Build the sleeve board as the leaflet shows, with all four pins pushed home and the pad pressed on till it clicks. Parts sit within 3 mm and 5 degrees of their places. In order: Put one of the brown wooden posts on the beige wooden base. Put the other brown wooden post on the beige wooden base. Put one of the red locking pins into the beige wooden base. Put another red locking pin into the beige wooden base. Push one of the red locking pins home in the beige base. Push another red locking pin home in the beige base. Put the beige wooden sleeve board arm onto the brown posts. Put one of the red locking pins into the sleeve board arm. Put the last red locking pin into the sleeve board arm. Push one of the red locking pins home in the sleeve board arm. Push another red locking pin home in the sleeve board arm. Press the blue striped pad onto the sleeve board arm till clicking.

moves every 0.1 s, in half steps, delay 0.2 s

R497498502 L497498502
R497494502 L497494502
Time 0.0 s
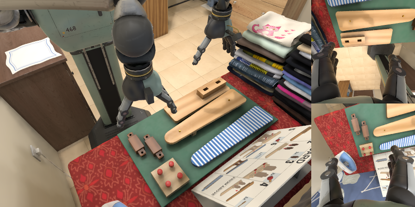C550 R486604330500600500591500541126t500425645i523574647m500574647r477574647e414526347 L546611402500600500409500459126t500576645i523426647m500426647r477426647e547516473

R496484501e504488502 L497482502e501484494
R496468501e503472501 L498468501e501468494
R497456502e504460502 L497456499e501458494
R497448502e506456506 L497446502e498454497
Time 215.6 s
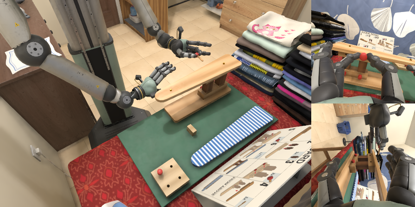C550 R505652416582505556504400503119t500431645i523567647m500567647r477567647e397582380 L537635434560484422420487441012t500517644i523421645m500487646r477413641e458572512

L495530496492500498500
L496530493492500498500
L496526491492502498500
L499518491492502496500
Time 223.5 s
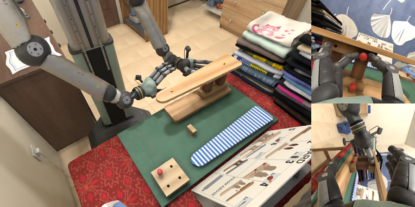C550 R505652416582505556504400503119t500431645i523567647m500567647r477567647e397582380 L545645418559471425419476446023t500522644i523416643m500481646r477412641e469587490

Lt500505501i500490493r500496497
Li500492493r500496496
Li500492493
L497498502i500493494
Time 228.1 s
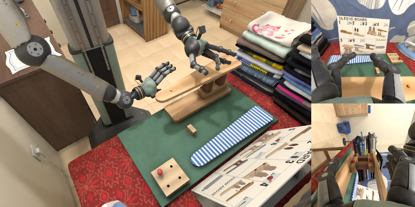C550 R505652416582505556504400503119t500431645i523567647m500567647r477567647e397582380 L542617386540529413409500458033t500526646i523397629m500475647r477399630e482574513

L460512414519510507500
L454514413519510507500
L451516412520510508500
L450516413522510507500
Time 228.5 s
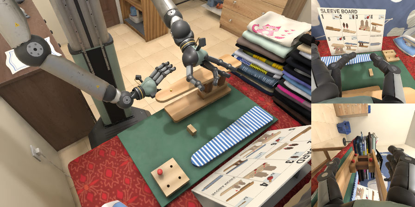C550 R505652416582505556504400503119t500431645i523567647m500567647r477567647e397582380 L535620367533543416407501464033t500526646i523397629m500475647r477399630e488582499

L449518419522512507500
L448520424524512508500
L448524429524510508500
L447524434524510508500e510514410
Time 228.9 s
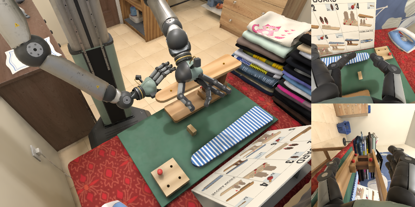C550 R505652416582505556504400503119t500431645i523567647m500567647r477567647e397582380 L525625349523558422404501472033t500526646i523397629m500475647r477399630e491589480

L444526437524512508500
L442528438526512507500
L436532437527510508500
L438536438526510507500
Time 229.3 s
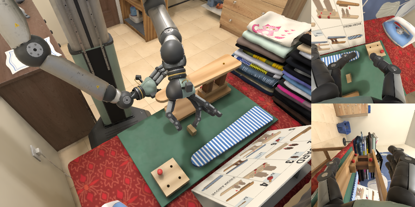C550 R505652416582505556504400503119t500431645i523567647m500567647r477567647e397582380 L513632334514572432402500480033t500526646i523397629m500475647r477399630e491591460

L441538440528512506500
L450540449529510505500
L454540456528508503500
L466538470527508501500
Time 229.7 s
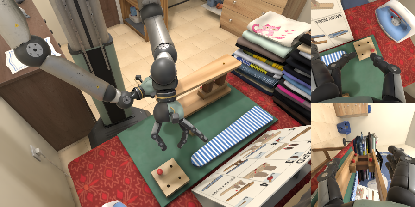C550 R505652416582505556504400503119t500431645i523567647m500567647r477567647e397582380 L501640321505585447401498487033t500526646i523397629m500475647r477399630e488589439

L476536482527506501500
L483536489524506501500
L486534493521504498500
L491530497511502498500
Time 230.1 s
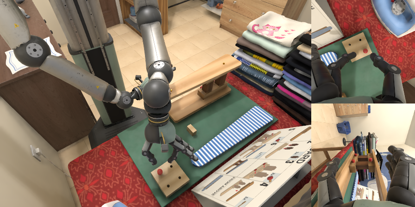C550 R505652416582505556504400503119t500431645i523567647m500567647r477567647e397582380 L494649315501594466400499492033t500526646i523397629m500475647r477399630e487584423

L494528499
L498520501500500500500
L498512501
L498506501
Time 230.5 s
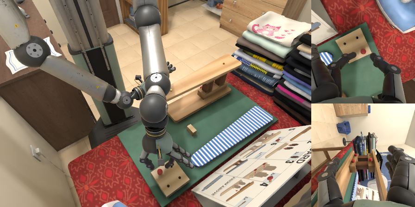C550 R505652416582505556504400503119t500431645i523567647m500567647r477567647e397582380 L493656314502596473400500494033t500526646i523397629m500475647r477399630e487582418

hold
hold
L497504502
L499512503
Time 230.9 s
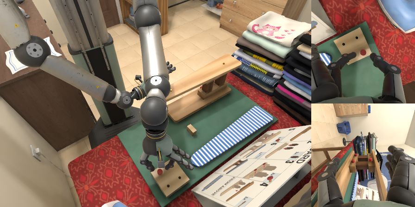C550 R505652416582505556504400503119t500431645i523567647m500567647r477567647e397582380 L493658314502596473400500494033t500526646i523397629m500475647r477399630e487582418

L498518501
L499524498e509490484
L500526500
L501526502
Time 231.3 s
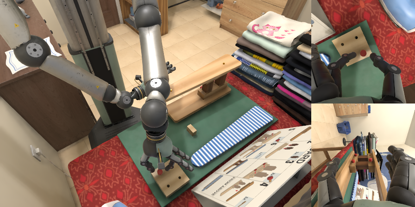C550 R505652416582505556504400503119t500431645i523567647m500567647r477567647e397582380 L492662314502596473400500494033t500526646i523397629m500475647r477399630e488581416

L498520501
L498512501
L498504501
hold
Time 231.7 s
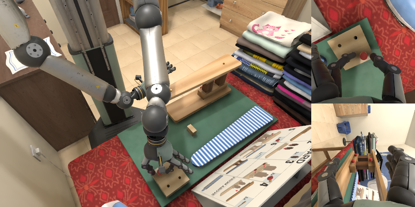C550 R505652416582505556504400503119t500431645i523567647m500567647r477567647e397582380 L493667314502596473400500494033t500526646i523397629m500475647r477399630e488579414

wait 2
Lt500495500m500504500r500499499
Lt500493500m500506500
hold
Lt500493499m500506499r500498498
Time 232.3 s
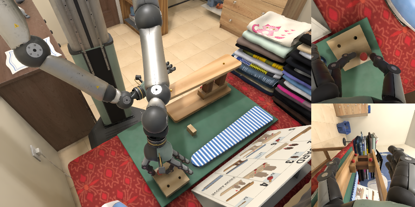C550 R505652416582505556504400503119t500431645i523567647m500567647r477567647e397582380 L493667314502596473400500494027t500523646i523397629m500478647r477399631e488579414

Lt500493500m500506500
Lt500494500m500505500
Lt500499500m500501500
Lt500492496i500502502m500513494r500499499
